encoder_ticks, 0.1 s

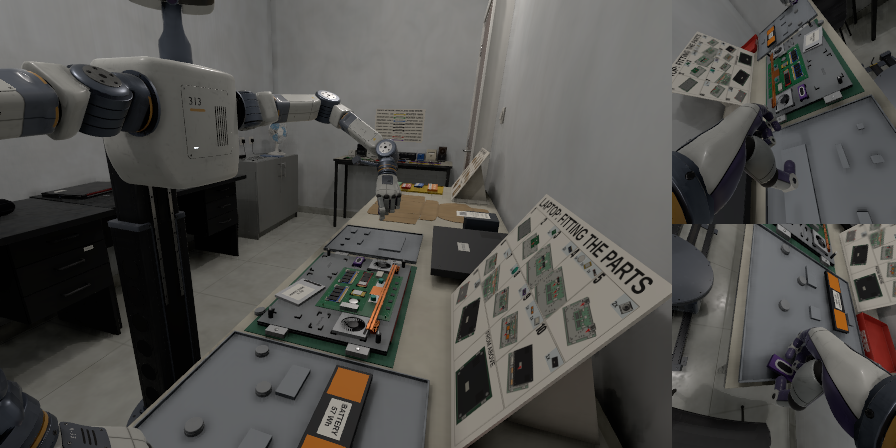R joints 53 83 -84 79 124 -51 -87, 413 -541 -5, -5 -17 -98, 45 88 -17, 18, tips 17 24 106, 17 71 108, 6 43 74, -9 40 66, -21 39 60. L joints 106 67 -132 96 -45 44 106, 495 323 91, 0 0 -100, -27 96 0, 34, tips 15 -13 109, 15 -80 110, 6 -44 75, -10 -40 66, -21 -39 60. Torso joints 716. Base. Camera 693 -665 380, -32 90 -30, 94 34 3
2653,2997,1089,2946,3457,1465,1055,18,17,24,106,17,71,108,6,43,74,-9,40,66,-21,39,60,3254,2810,551,3137,1531,2549,3257,34,15,-13,109,15,-80,110,6,-44,75,-10,-40,66,-21,-39,60,716,0,0,2048

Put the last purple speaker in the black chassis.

2653,2998,1089,2947,3457,1466,1055,12,17,28,106,17,66,108,6,43,74,-9,40,65,-21,39,60,3254,2810,551,3137,1530,2549,3257,33,15,-13,109,15,-80,110,6,-44,75,-10,-40,66,-21,-39,60,716,0,0,2048
